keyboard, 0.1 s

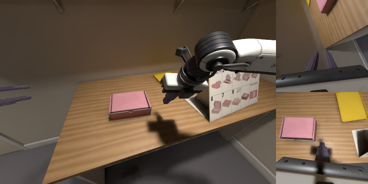R 128 300 295, -11 92 37, 99 9 8, 0. L -442 232 272, 14 50 86, -8 87 -49, 30. Base. Head -5 40. Camera 1259, 0 64 77, 100 0 0

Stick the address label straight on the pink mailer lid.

B -3 0 -1.0
